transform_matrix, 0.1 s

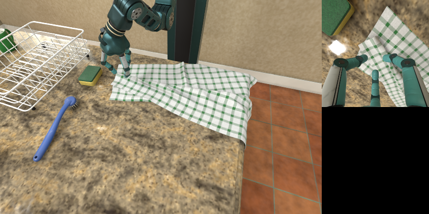R 556 -89 71, 0 1 -100, -41 91 1, 44, tips 0 -30 152, 26 15 153, -26 15 153. Camera 988 247 498, -57 -24 -79, -34 94 -4
matrix: -0.911 -0.412 -0.001 0.556 -0.412 0.911 0.006 -0.089 -0.002 0.006 -1.000 0.071; gripper: 0.044; thumb: 0.000 -0.030 0.152; index: 0.026 0.015 0.153; middle: -0.026 0.015 0.153

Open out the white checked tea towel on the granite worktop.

matrix: -0.928 -0.371 -0.005 0.553 -0.371 0.928 -0.002 -0.105 0.005 0.000 -1.000 0.070
